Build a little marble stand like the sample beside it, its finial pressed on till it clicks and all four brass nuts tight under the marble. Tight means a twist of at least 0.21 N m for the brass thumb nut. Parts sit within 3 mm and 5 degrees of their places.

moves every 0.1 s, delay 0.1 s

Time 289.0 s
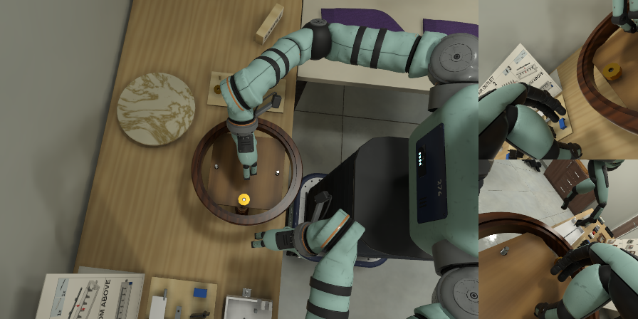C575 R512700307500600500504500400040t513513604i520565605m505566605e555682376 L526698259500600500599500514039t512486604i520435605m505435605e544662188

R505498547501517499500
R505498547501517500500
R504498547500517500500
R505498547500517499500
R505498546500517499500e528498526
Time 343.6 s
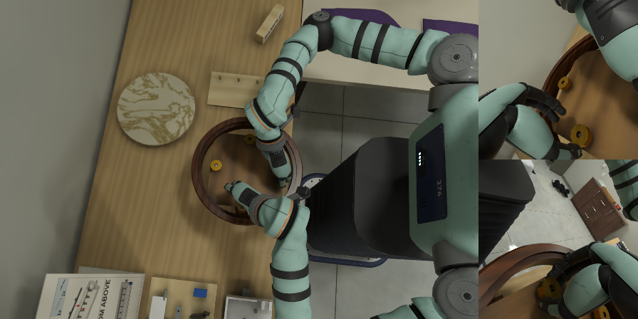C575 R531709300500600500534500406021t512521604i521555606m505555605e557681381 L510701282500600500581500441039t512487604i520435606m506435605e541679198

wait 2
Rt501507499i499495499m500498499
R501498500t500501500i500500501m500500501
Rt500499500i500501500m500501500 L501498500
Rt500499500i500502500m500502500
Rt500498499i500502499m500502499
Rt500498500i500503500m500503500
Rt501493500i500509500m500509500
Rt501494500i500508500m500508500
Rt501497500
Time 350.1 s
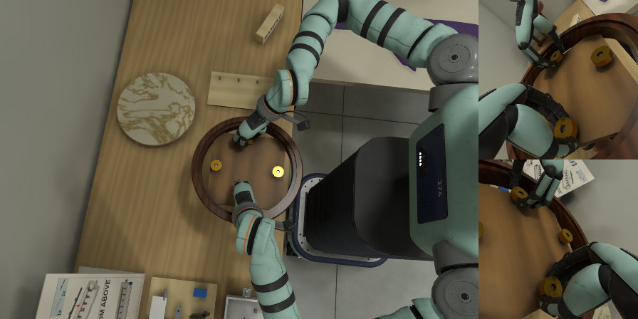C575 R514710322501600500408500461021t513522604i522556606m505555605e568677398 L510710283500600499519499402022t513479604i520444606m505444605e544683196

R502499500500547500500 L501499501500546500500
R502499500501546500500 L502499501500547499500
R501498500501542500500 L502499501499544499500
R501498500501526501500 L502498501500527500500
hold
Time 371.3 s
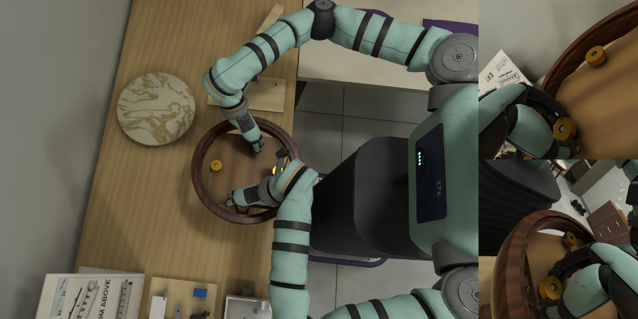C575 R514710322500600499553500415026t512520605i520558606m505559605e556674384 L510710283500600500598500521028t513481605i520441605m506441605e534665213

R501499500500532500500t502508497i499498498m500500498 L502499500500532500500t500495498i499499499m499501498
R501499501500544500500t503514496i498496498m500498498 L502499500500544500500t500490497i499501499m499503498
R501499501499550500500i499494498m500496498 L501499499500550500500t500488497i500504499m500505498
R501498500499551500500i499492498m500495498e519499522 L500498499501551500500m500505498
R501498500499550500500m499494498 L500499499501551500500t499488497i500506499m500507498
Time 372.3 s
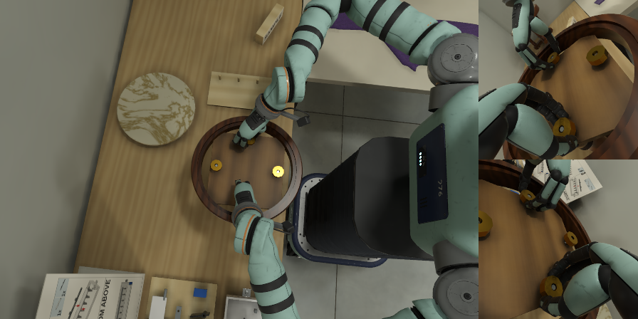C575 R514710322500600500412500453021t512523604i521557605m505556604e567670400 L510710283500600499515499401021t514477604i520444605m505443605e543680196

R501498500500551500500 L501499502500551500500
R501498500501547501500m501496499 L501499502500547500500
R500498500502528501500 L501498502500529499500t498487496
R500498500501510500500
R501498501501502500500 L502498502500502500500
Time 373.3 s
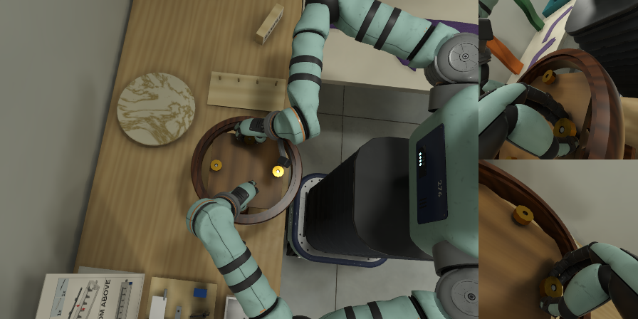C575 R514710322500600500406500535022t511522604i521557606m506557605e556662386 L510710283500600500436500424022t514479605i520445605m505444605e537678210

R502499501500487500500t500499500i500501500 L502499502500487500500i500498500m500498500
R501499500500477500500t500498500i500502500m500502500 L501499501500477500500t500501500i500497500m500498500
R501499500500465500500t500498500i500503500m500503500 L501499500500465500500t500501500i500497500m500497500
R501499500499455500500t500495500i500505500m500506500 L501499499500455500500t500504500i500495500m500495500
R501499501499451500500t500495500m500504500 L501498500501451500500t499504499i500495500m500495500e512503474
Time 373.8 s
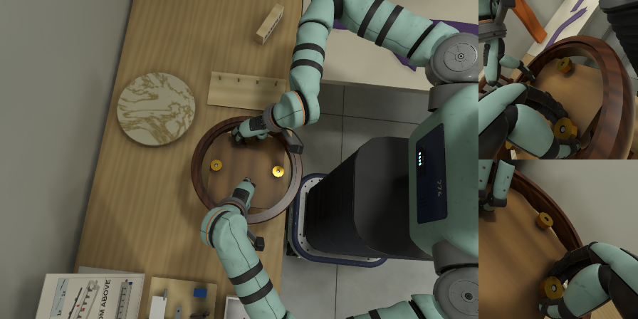C575 R514711322501600500400501491028t512519605i521560606m506559605e561667393 L510711283500600499475499403028t514482605i520442605m505441605e540679203

R501498501499450501500t501496500i499503500m500503500 L502498500501451500500
R500498500499450501500t501499500e511509509 L502498499500451500500t499501500
R500498500499451500500 L501498500500451501500i500499500e500494496
R500499500499451500500 L501499500501451501500
R500499500499451500500 L501499500501450500500
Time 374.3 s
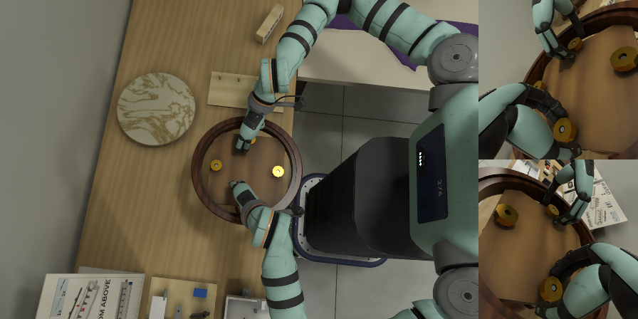C575 R514710322500600501450501414036t512515605i520563606m506563605e569672401 L510711283500600499564499423036t513485605i520437605m505437605e543677194

R501499499500450500500 L501498500500450500500
R501498499500450500500 L501498500499450500500
R501498499500450499500 L501498500499450500500
R502498499500454499500 L501498500499454501500
R502498499500472500500 L501498499499472501500
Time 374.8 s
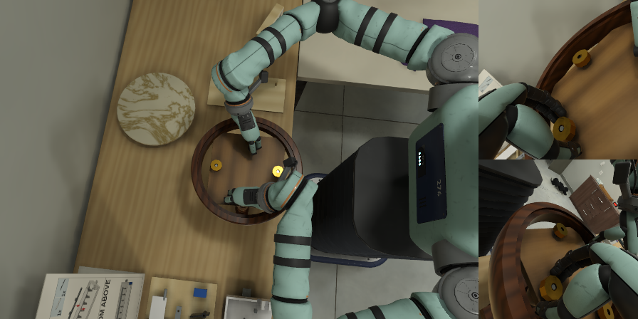C575 R514710322500600499541499409036t512515605i520563606m506563605e559674389 L510711283501600501600499508036t513485605i520437605m505437605e536669207

R502498499501490500500
R502498499 L503498499499499500500
L502498499
Rt500503500i500496500m500498500 Lt500497500i500502500m500502500
R501499500500502500500t500509500i500491500m500492500 L501499500499501500500t500491500i500508500m500508500
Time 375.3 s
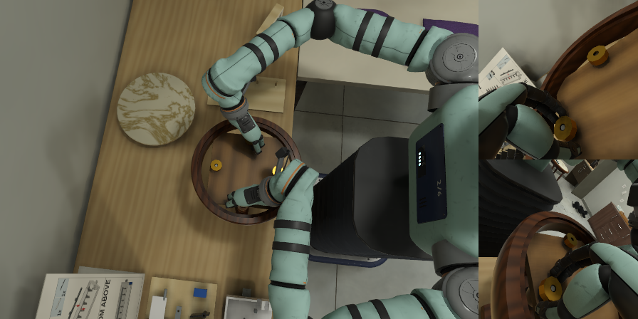C575 R514710322500600500556499417036t512515605i520563606m506563605e556673383 L510710283500600500597500524036t513485605i520437605m505437605e533664213

R501499500500505500500t500512500i500488500m500488500 L501499500499504500500t500488500i500511500m500512500
R501499500500510500500t500510500i500494500 L501498500500511500500t500494500i500506500m500506500
R501498499500518500500t500501499m499500500 L502498500500519500500t500496499i499500500m500500499
R501499500501533500500t501506498i499495498m500499498 L502499500500532499500t500490497i499502499m500502498
R501499501500545500500t502512497i498493498m500497498 L501499500500545499500t501487496i499505498m500505497
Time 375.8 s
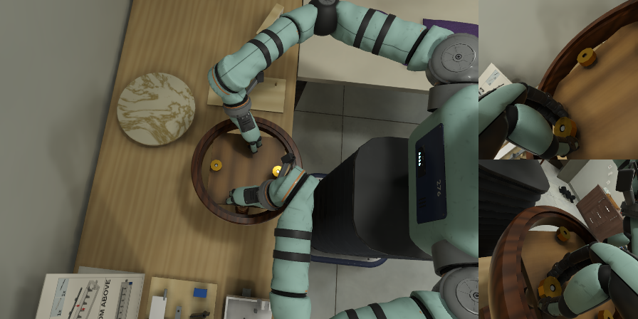C575 R514710321500600500534500406023t512520605i521556606m505556606e558674387 L510710283500600499600500500024t513479605i520442606m505442606e535667210

R501499501500550501500t503516496i498492498m500494498 L501499500501550500500
R501499500500551501500t504515496 L501499500501551501500t500487496i499507498m500508498
R502499500499551500500e515493517 L500499499501551500500e513513481
R502499501499551500500m500496498 L500499500501551500500
R501499500499551500500 L500499500501551500500m500507498
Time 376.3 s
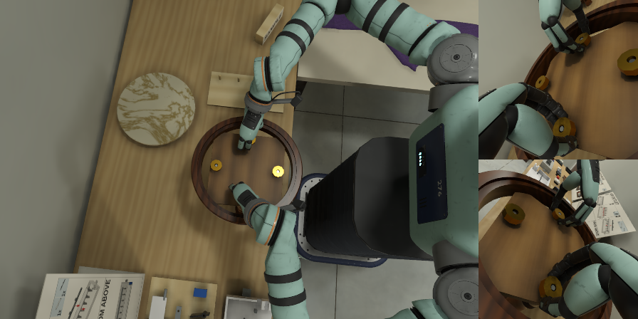C575 R514711322501600501443501418021t511522604i520556606m505555605e568671400 L511711283501600499558499418022t513478604i520444605m505443605e543677195

R501499500500551501500 L500498500500551500500
R502499500500551501500 L501499501500551500500
R501499499500552500500 L501499501500551499500
R501499499500552500500 L501499501500552499500
R501498500501547501500 L502498502500548499500
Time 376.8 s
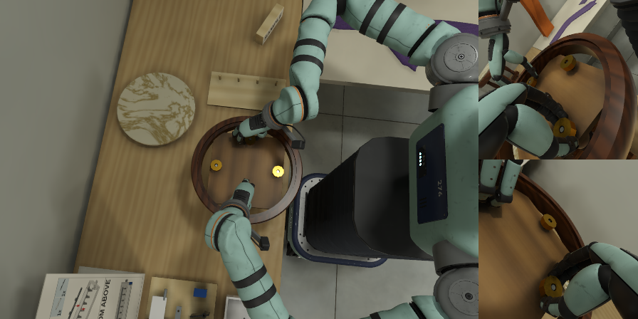C575 R514711322501600499400501502021t511522604i520556606m506556604e562666395 L510711283500600500465499406022t514478604i519444605m505444605e540679201

R501498500502529501500 L502498502500530500500
Lt499485496i500504499m500505498
R501498500501502500500 L503498502499502500500
hold
R501498500500500500500
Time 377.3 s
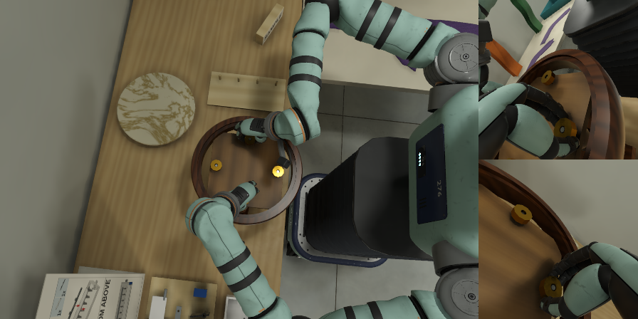C575 R514710322499600500407500537021t511522604i520556606m506556604e555661386 L510711283500600500434500425022t514479604i520445605m505445605e536677211

Rt504510498i499493498m499496499 Lt498489498i500503500m500503499
R501498500500499500500t501503500i500498500m500499500 L502498501499499500500t499496500i500501500m500501500
R501498500500496500500t500499500i500501500m500501500 L502498501499497500500t500501500i500499500m500499500
R501499500500487500500t500499500 L502499501500488500500m500499500
R501499500500477500500t500499500i500502500m500502500 L501499501500477500500t500501500i500498500m500498500
R501499500500465500500t500498500i500503500m500503500 L501499500500465500500t500502500i500497500m500497500e510509478
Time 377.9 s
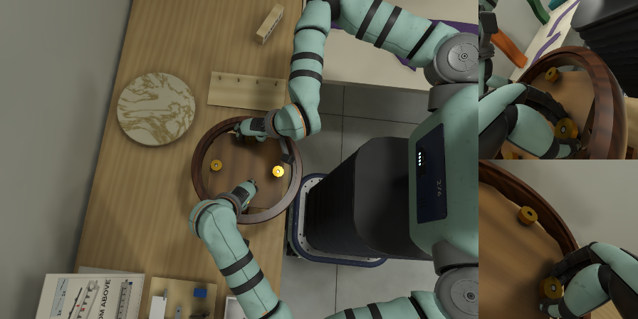C575 R514710322500600499403500523025t511520605i520558606m505557605e557663388 L510710283500600500445500417026t514482605i520444605m506443605e537677209

R501499500500455500500t500495499i500507499m500506500 L501499499500455500500t500504499i500494500m500494500
R501498500500450500500t501494499m500506500 L502498499500450500500t499504499
R501498500500449500500t501496500i500504499m500504500 L502498500500450500500t499502499m500496500
R500499501499450500500t501499500i500501500 L501499500501450500500t499501500i500498500e506495487
R500499501499450500500e505510503 L501499499501450500500
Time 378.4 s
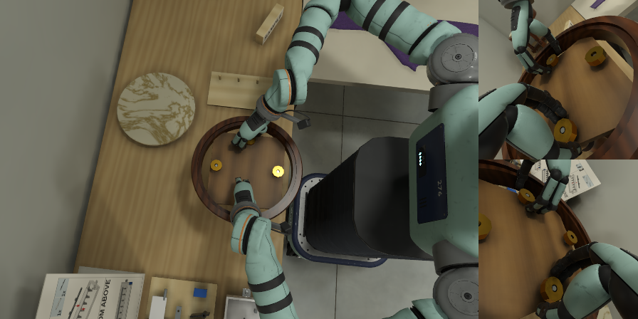C575 R514711322501600501420501440037t512514604i520564605m505563605e567669400 L510711283500600499530499404035t513485604i520438605m506437605e543677195

R500499500499450500500t501501500 L501499499500450500500
R500499499499450500500 L501499499500450501500
R501498499499450500500 L501498500500450501500
R501498499499450499500 L501498500499450500500
R502499499500450499500 L501498499499450500500
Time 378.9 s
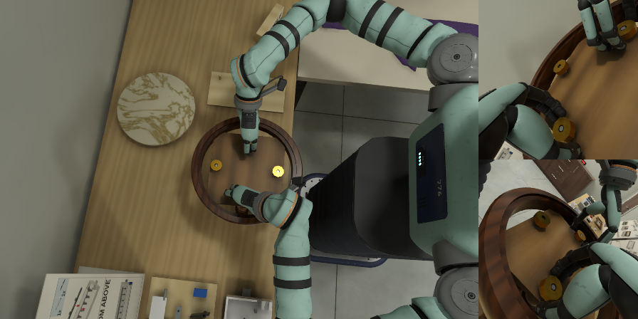C575 R514711322500600500504500400036t513515604i520564605m505564605e564673396 L510711283501600501595499470036t513486604i520437605m506437605e540673199

R502498499500453500500 L501498499498454501500
R501498499500471500500 L501497500498471501500
R501498499501490500500
hold
L502498499
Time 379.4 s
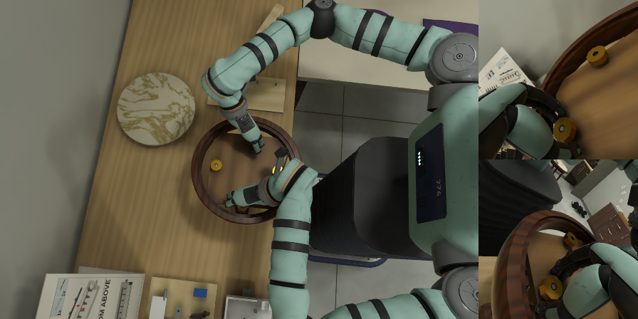C575 R514711322500600499556499417036t513515604i520564605m505564605e556672384 L510711283500600500597500524036t513486604i520437605m506437605e533663214

hold
hold
R501499500500502500500t500505500i500494500m500495500 L501499500500501500500t500494500i500505500m500505500
R501498500500505500500t500511500i500488500m500490500 L501499500500504500500t500488500i500510500m500511500
R502498500500510500500t500511500i500488500m500489500 L501498500500511500500t500488500i500511500m500512500
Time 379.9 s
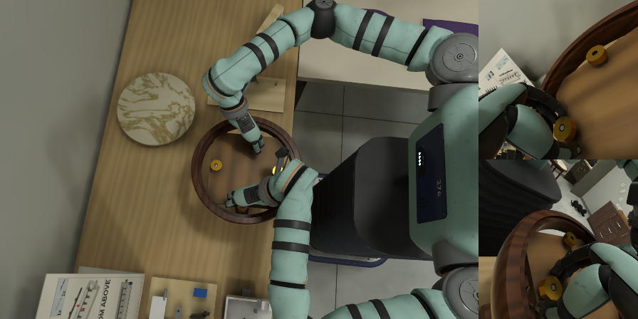C575 R514711322500600499554499416032t513517604i520561606m505561605e556672384 L510711283500600500597500522032t513483604i520439605m506439605e533663214

R502499500500518500500t500509500i500494499m500496500 L502498499500519500500t500499500i499500500m500501500
R501499500501533500500t501502500i499497499m500500499 L502499499500532500500t500495498i499500499m500501498
R501499500500545500500t502508498i499496499m500498499 L502500500500545500500t500490497i499502499m499503497
R501499500500550500500t503512496i498493498m500495498 L501499500500551500500t500488497i499505499m499505498
R501499501500552500500t503514496i499492498m500494498 L501499500501551500500t500488497i499507499m500507498e517517473
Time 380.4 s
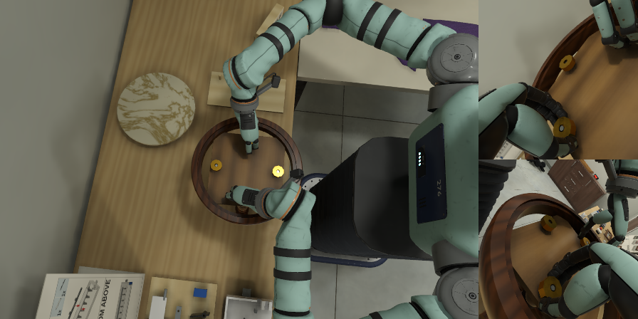C575 R514710322500600501498501400023t511521605i520556606m505556605e562673393 L511711283501600499593499464023t513478604i520442605m505442605e538672202

R501499500499552501500t503515496i499490498m499493498 L500499500501551500500
R502499500499551501500e508492510 L500499500501552500500
R502499500499551500500 L500499500501552500500
R501499500499552500500t504515496i498491497m500494498 L500499500501551500500
R501499500500552501500 L501499501500551500500
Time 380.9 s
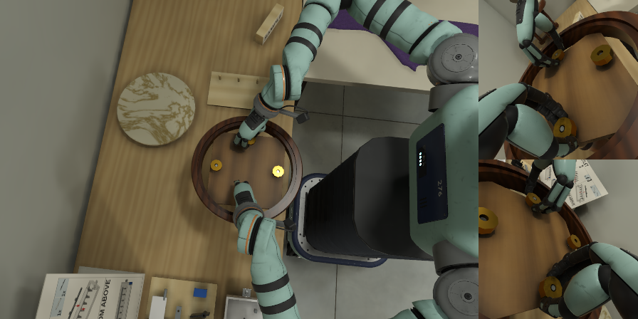C575 R514711322501600500415501447021t511521604i521555606m505555605e568668401 L510711283500600499521499402022t513478604i519443605m505444605e543677194

R501499500500552501500 L501499501500551500500
R501499500500552500500 L502499501500552500500
R501499499501548500500 L502499501500549500500
R501498499502529501500 L502499502499530500500
R501498499501510501500 L502498502499510500500
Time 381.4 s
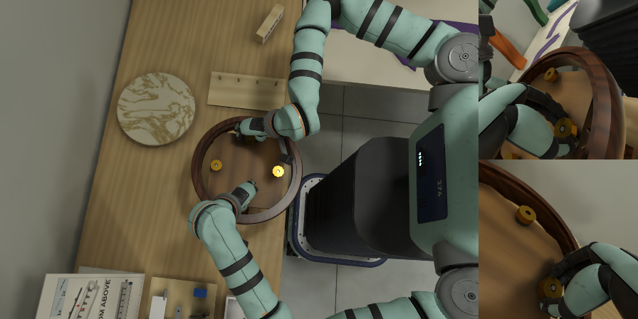C575 R514711322500600499406500535021t511521604i520555606m505555605e557661388 L510711283500600501436501424022t514479604i519444605m505444605e537677209

hold
Lt498487496m500503499
Rt504511498i499494499m500496499 Lt498490498i500504499
R501499500501499500500t501504500i500498500m500499500 L502499501499499500500t499496500i500501500m500501500
R501499500500496500500t500499500i500501500m500501500 L502499501499497500500t500501500i500499500m500499500
R501499500500487500500t500499500m500501500 L502499500499488500500i500498500m500498500
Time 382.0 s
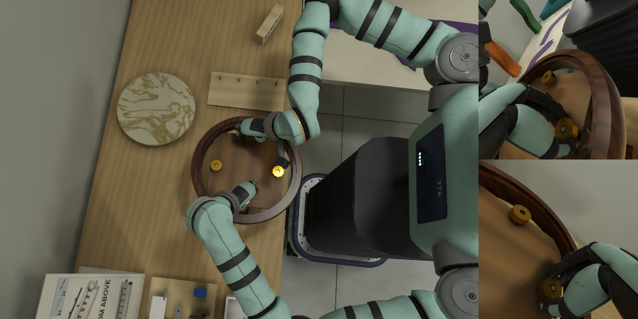C575 R514710322499600500408500538022t511521605i520555606m505555605e555660385 L510711283500600500433500426023t514480605i520444605m505445605e536676211

R501499500500477500500t500498500i500502500m500502500 L501499500500477500500t500501500i500497500m500498500e507509485
R501499500500465500500t500498500i500502500m500503500 L501499500500464500500t500502500i500497500m500497500
R501499500500454500500t500495500i500507500m500506500 L502499499500454500500t500504500i500495500m500494500
R502498500500450500500t501495500m500506500 L502498499500451500500
R501498500499449500500t501497500 L501498499500450500500i500497500
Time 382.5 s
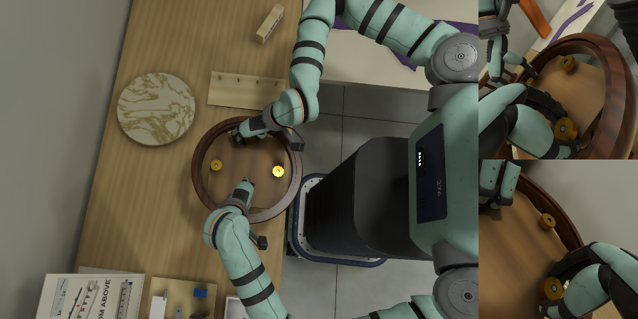C575 R514711322501600500401501485029t511517605i521559606m505559605e563666396 L510711283500600499481499402030t514483605i520440605m505441605e541678200

R500499500499449500500 L501499499500450500500t499501500
R499499501499450501500t501501500 L501499500501450501500m500499501e501495495
R500498500499450500500 L501498500501450501500
R500498499499449500500 L501498500500449500500
R500498499499449500500 L501499500500449500500
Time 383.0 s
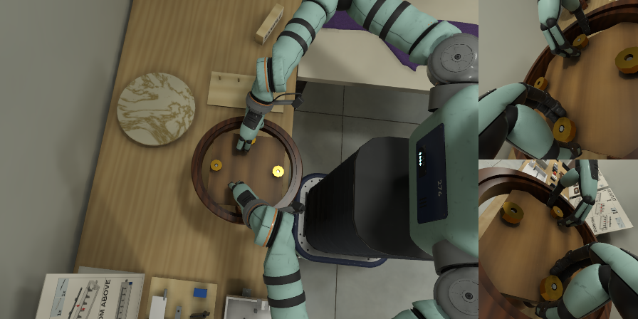C575 R514711322500600501456501410036t512515605i520564606m505563605e568670400 L510711283501600500570499428036t513486605i520437605m505437605e542674194

R501498499499450499500 L501498500499449501500
R502498499500450499500 L501498499499450501500
R502498499500453500500 L501498499499454501500
R502498498500470500500 L501497500498471501500
hold
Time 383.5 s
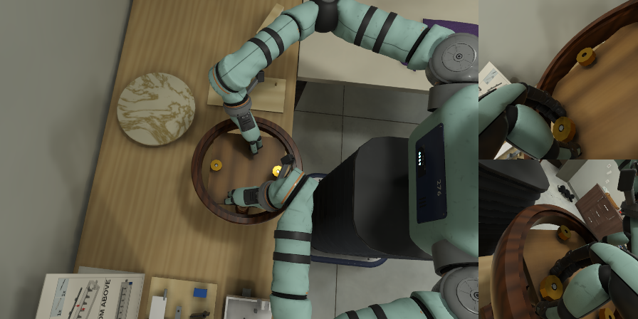C575 R514711322500600499548499412036t512515605i520564606m505563605e557672386 L510711283500600501599499515036t513486605i520437605m505437606e534665211

hold
R502498500501500500500
L502499499500500500500
hold
hold
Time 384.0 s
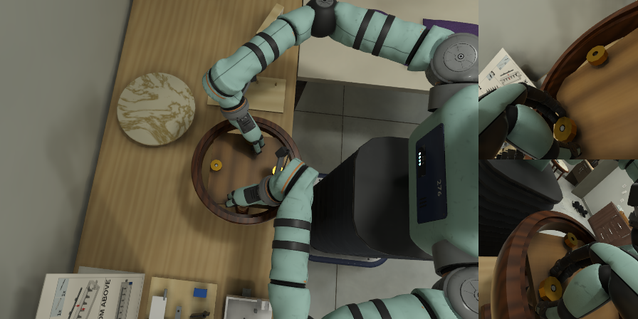C575 R514711322500600500556500417036t512515605i520564606m505563605e556671384 L510710283500600500597500524036t513486605i520437605m505437606e533662214

R501499499500502500500t500504500i500495499m500497500 L501499499500502500500t500496500i500502500m500504500
R501498499500504500500t500509500i500489499m500492500 L501499500500504500500t500491500i500508500m500509500
R501498500500510500500t500512500i500488500m500488500 L501498500500510500500t500487500i500511500m500512500
R501499500500519500500t500503500i499498500m500499500 L501498500500519500500t500497499i500501500m500502499
R501499500500533500500t501506498i499499499m500500499 L502499500500532500500t500495498i500500499m500502498
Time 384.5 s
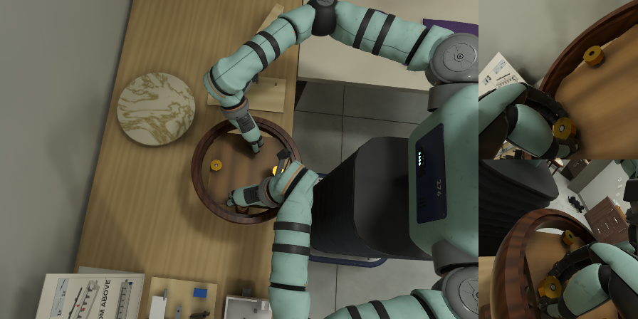C575 R514711322500600500548500413024t512521605i521557606m505557606e557672386 L510711283500600500599500516024t513479605i520443605m505443606e534664212

R501499500500545500500t503512496i498497498m500499498 L502499500500544500500t501490497i499502499m500504497
R501499500500549500500t503513496i499495498m500496498 L501499499500550500500t500488497i499505499m500507497
R502498500500550500500t503514496i499492498m500494498 L501498499500551500500t500490497
R502498499499551501500t502513497e514490516 L500499499501551500500t500488497i500505499m500508498e513512480
R501498499499551501500 L500499499501551500500
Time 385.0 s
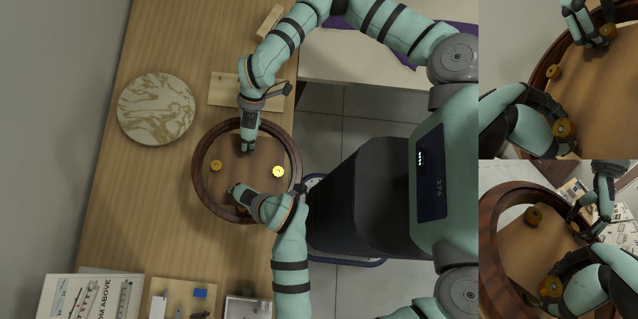C575 R514711322501600501469501405022t512522604i520557605m505557604e567670399 L511711283500600498579499439022t514477604i519443605m505442605e541674196

R501498500500550500500t503513497m500496499 L500498500501551500500t499488497
R501499500500550500500 L500499500501551499500
R501499499500551500500 L500499500501551499500e491509521
R501498500500551500500 L500499501500551499500
R500498500501551500500 L501498502500551499500
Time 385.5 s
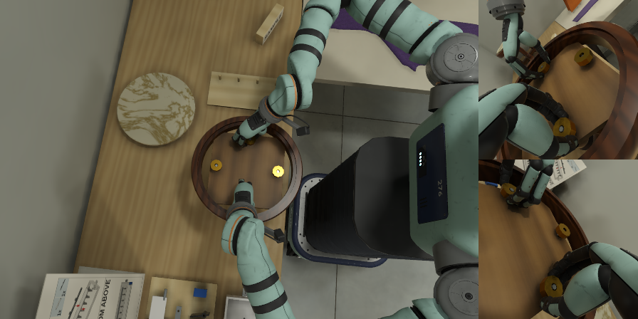C575 R514711322501600499402501482021t511522604i521557605m505556605e562664395 L510711283500600499484499401021t514478604i520444605m506443605e540678201

R500498500501548500500 L502498502500548499500
R501498500502529501500 L502499502500530500500
R501498500502510501500 L502498502500510500500
hold
Rt505513496 Lt497487496m500505498
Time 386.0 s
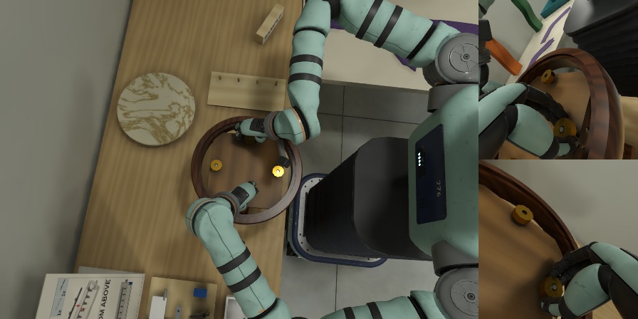C575 R514711322499600499407500537021t511522604i521556605m505556605e555658386 L510711283500600500434500425021t515478604i520445605m506444605e536676210

Rt504510498i499494499m500496499 Lt497490498i500502500m500504499
R500498500501498499500t501503500i500498500m500499500 L502498502500499499500t499496500i500501500m500501500
R501498500501496499500t500499500i500501500m500501500 L502499502500496499500t501500500i500499500m500499500
R501498500500488500500t500499500 L502499501499487500500t500501500i500498500
R501499500500477500500t500499500i500502500m500502500 L502499501499477500500i500497500m500498500
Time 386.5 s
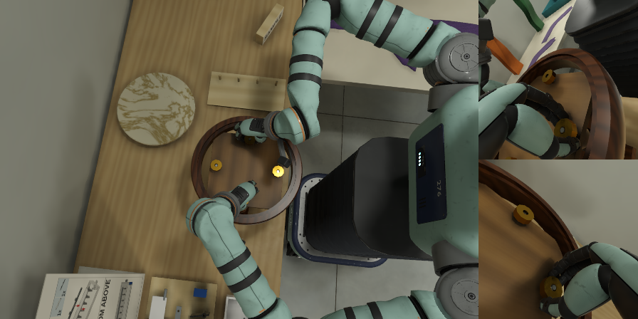C575 R514711322500600500405500532024t511520605i521557605m505557605e556660388 L510711283500600500438500421024t515481605i520444605m506444605e537677208

R501499500500464500500t500499500i500503500m500503500 L501498500500465500500t500502500i500497500m500497500
R501499501500454500500t500495500i500506500m500506500 L501498500500455500500t500504500i500495500m500494500
R501499501500451500500t501495499m500505500 L501498500500450500500t500504499i500495500
R501499501500450500500t501496500i499503500 L501498499501450500500t499503500e510496478
R500498500499449501500 L502499499501450500500t499501500
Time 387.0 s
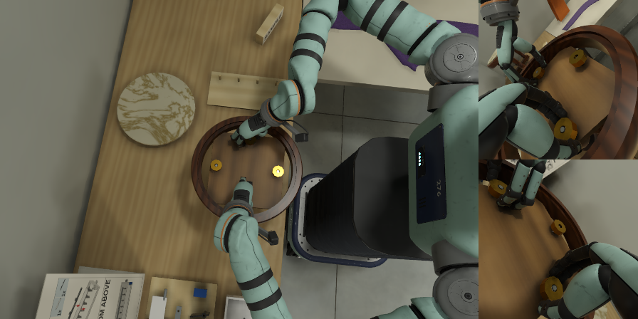C575 R514711322501600501406501465034t511516605i521562605m505562605e565666398 L510711283500600498502498400033t514484605i520439605m506438605e541676197

R500499500499450501500t501500500 L502499500501450500500t499500500i500499500
R500499500499450500500 L501499500500450501500
R500498500499450499500 L501498500500450501500e491495516
R500498499499450499500e483514478 L501498500500450500500
R501499499499450500500 L501499499500450500500
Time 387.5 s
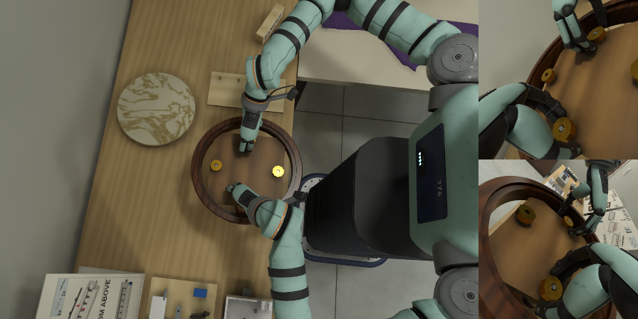C575 R514711322500600501475500403036t512515604i520563605m505564605e566669399 L510711283501600500583499444036t513485604i520437605m506437605e541672196

R502499499500449500500 L501499499499450501500
R502498498500453500500 L501497500499454501500
R501498499500471500500 L501497500498472501500
R502498499 L502498499498490500500
R502498499501498500500
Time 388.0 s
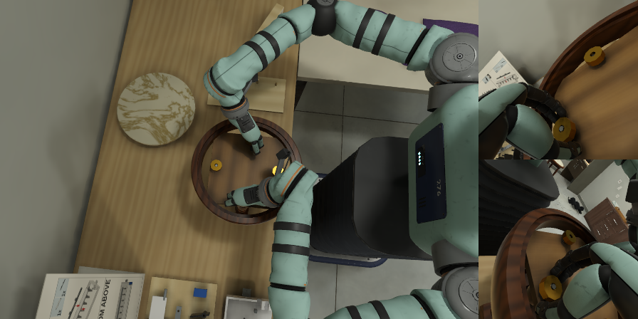C575 R514711322500600499555499417036t513515604i520563605m505564605e556671384 L510711283500600500597500524036t513485604i520437605m506437605e533662214

R502498499
Rt500503500i500497500m500498500 L501498500t500497500i500502500m500503500
R501499500500502500500t500508500i500492500m500492500 L500498500500502500500t500491500i500508500m500508500
R501499500500504500500t500512500i500488500m500488500 L501499500500505500500t500488500i500511500m500512500
R501499500500510500500t500506500i500494500m500494500 L502499500500510500500t500496500i500504500m500503500
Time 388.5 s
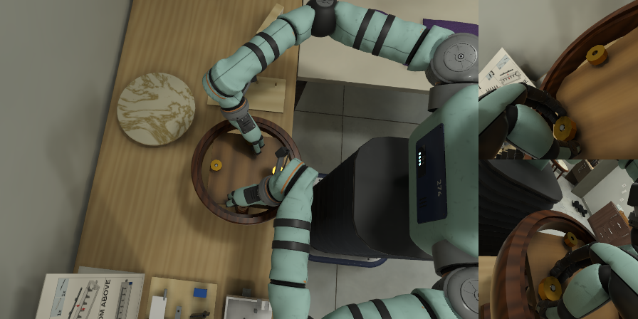C575 R514711321500600499555500416031t513518604i520560605m505561605e556671384 L510711283500600500597500523030t513482605i520439605m506440605e533662214

R501498500500519500500i500499499m500501499 L502499500500518500500t500496499m499502499
R501499500501533500500t501507497i499497498m500501498 L502499500500533500500t500491497i499502499m499504497
R501499500500546500500t502512496i499494498m500498498 L501499500500546500500t500488496i499505498m499506497
R501498500499551500500t503511497m500497499 L501499499500551500500t500489497
R502498500499552500500t504512497i499493498m500495499 L501499499501553500500t500487497i499506499m500508498
